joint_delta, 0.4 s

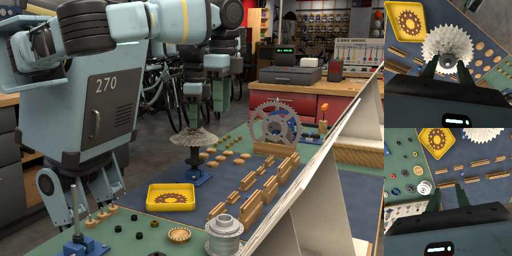R joints 115 26 -91 88 -80 95 -118, 498 -116 273, 0 0 -100, 0 100 0, 35. L joints 107 20 -94 114 93 -86 112, 353 29 182, 0 0 -100, -30 95 0, 46. Torso joints 495. Camera 833 -931 451, -44 86 -26, 89 45 0

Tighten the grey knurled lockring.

R504501502502501502502510 L510502493503504509961500 T498
